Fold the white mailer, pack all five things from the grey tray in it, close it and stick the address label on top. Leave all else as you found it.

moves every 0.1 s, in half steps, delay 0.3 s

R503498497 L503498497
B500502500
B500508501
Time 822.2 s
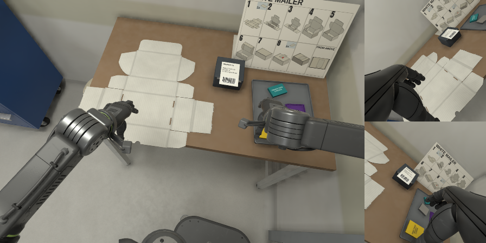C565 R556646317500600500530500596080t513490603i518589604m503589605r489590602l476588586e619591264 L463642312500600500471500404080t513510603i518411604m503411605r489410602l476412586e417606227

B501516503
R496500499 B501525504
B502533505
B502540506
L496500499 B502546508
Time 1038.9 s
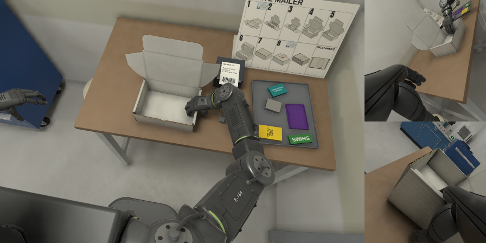C565 R516707352495600501402495521038t512514604i518565605m503565606r490565602l477567592e543644279 L376670338514598511422518440080t513507604i517414605m504413605r489414603l477414587e317590269

R499462492500504500500
R498418487500510500500
R496380489e553458472
R494366492499508502500e548448484
R499380486499514502500e545454478
R502406476499528502500
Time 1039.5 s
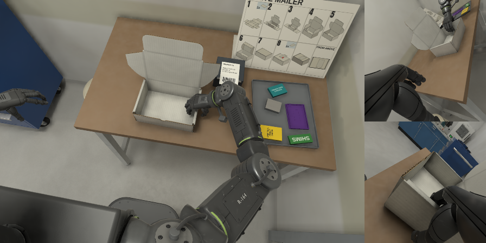C565 R516697351496600502403495525038t512514604i518565605m503565606r490566602l477567592e549641275 L376670338514598511422518440080t513507604i517414605m504413605r489414603l477414587e317590269

R507434461500538500500
R509454450500546500500
R511468444500548500500
R514476441499548502500
R521476439497548500500
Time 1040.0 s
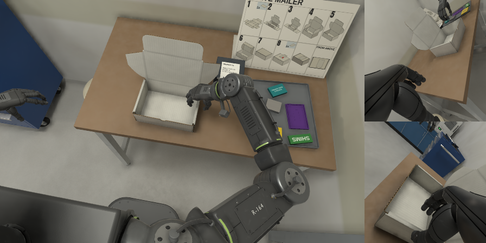C565 R516678346497600502410496543038t512514604i518565605m503565606r490566602l477567592e559633266 L376670338514598511422518440080t513507604i517414605m504413605r489414603l477414587e317590269

R528472437497548500500
R544468430498548499500
R561470423497548500500
R580470419497546500500
R597472417497546500500
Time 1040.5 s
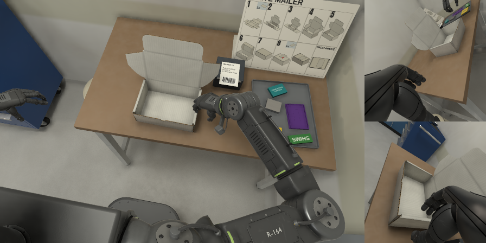C565 R521673334498600502431497572038t512514604i518565605m503565606r490566602l477567592e568624249 L376670338514598511422518440080t513507604i517414605m504413605r489414603l477414587e317590269

R610474418497544497500
R613478418496542499500
R613484418496540499500
R610488418497538500500
R583492437498528499500
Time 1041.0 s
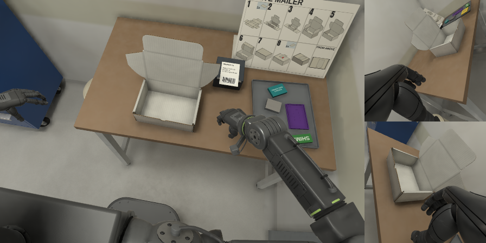C565 R541667317500600501458499591038t512514604i518565605m503565606r490566602l477567592e571602228 L376670338514598511422518440080t513507604i517414605m504413605r489414603l477414587e317590269

R548494462
hold
hold
hold
hold
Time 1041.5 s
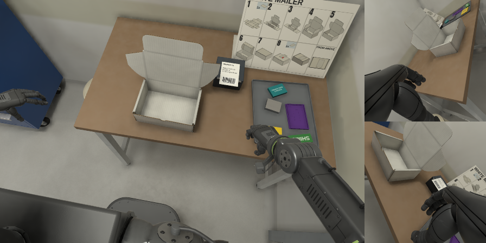C565 R556666306500600500475500597038t512514604i518565605m503565606r490566602l477567592e568588219 L376670338514598511422518440080t513507604i517414605m504413605r489414603l477414587e317590269

B501498500
B506489500
B513475501
B520462502
B525454502
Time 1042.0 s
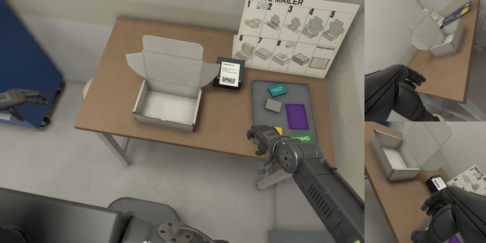C565 R557665306500600500475500597038t512514604i518565605m503565606r490566602l477567592e570588219 L377670338515598512423519440080t513507604i517414605m504413605r489414603l477414587e318590270

B527450501
B526451501
B522458501
B516470501
B508484501
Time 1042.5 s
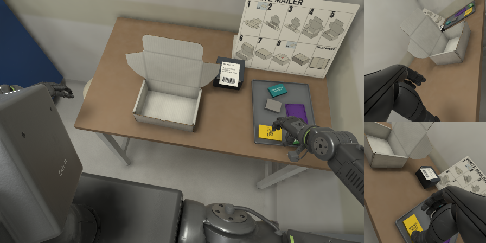C565 R583666316500600500474500597038t512514604i518565605m503565606r490566602l477567592e595588228 L403670346514598511423518439080t513507604i517414605m504413605r489414603l477414587e343590277

hold
B500500500
B501500500
R503502500 B502498500
B502496500
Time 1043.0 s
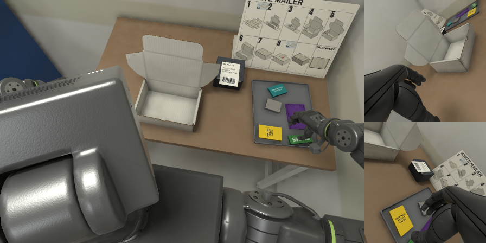C565 R591666318500600500474500596038t512514604i518565605m503565606r490566602l477567592e604587231 L410670349514598512423519439080t513507604i517414605m504413605r489414603l477414587e352590279

B502495500
L503498497 B503495500
B503494500
B503493500
B504493501
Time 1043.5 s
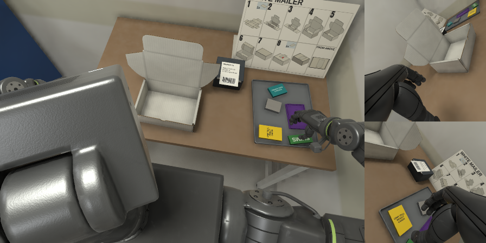C565 R593666319500600500474500597038t512514604i518565605m503565606r490566602l477567592e606588232 L413670349514598512423518439080t513507604i517414605m504413605r489414603l477414587e354590280

B505493501
B505492500
B504491500
B504491500
B505491500
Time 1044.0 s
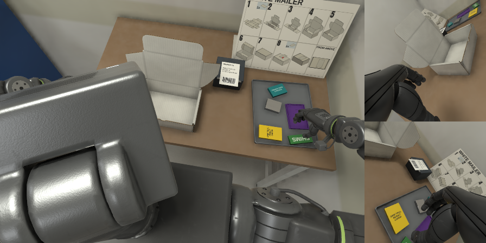C565 R597666321500600500474500596038t512514604i518565605m503565606r490566602l477567592e610588233 L416670351514598512423518439080t513507604i517414605m504413605r489414603l477414587e358590282

B505490500
B505490501
B505490501
B506490500
B506490500
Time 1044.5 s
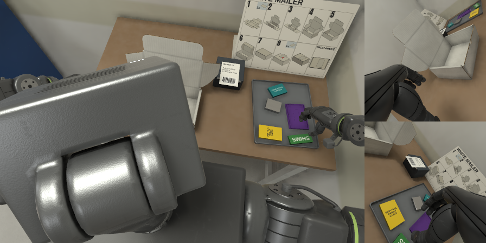C565 R602666322500600500474500596038t512514604i518565605m503565606r490566602l477567592e615588235 L422670352514598512423518439080t513507604i517414605m504413605r489414603l477414587e363590283

B505490500
B505490501
B505491501
B505491500
B504492500
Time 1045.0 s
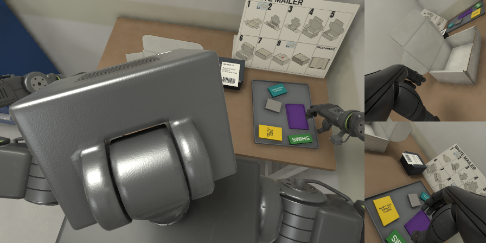C565 R608666324500600500473500596038t512514604i518565605m503565606r490566602l477567592e621588237 L427670354514598512423518439080t513507604i517414605m504413605r489414603l477414587e369590285

B504492500
B504493500
B504493500
B503494501
B503494501
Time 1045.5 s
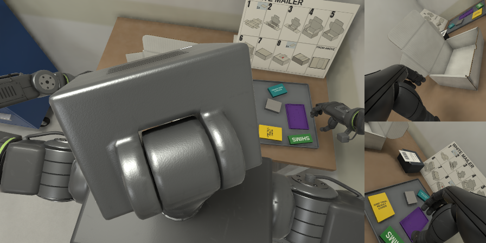C565 R612666326500600500473500596038t512514604i518565605m503565606r490566602l477567592e625588238 L432670355514598512423518439080t513507604i517414605m504413605r489414603l477414587e373590286

B503495500
B502496500
B501497500
hold
B501499500
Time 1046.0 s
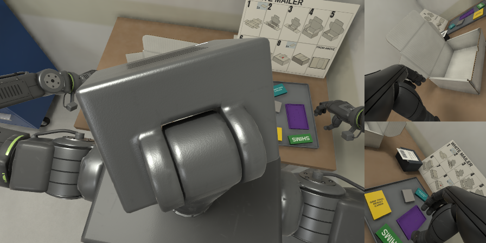C565 R615666327500600500473500596038t512514604i518565605m503565606r490566602l477567592e628588240 L435670356514598512423518439080t513507604i517414605m504413605r489414603l477414587e376590287

hold
hold
hold
hold
hold
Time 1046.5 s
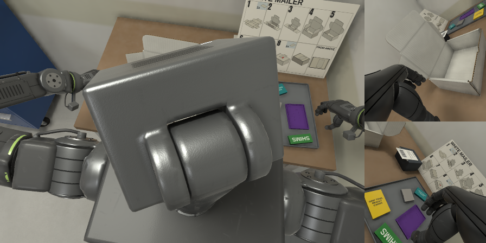C565 R616666327500600500473500596038t512514604i518565605m503565606r490566602l477567592e629588240 L435670357514598512423518439080t513507604i517414605m504413605r489414603l477414587e377590287

hold
hold
hold
hold
hold
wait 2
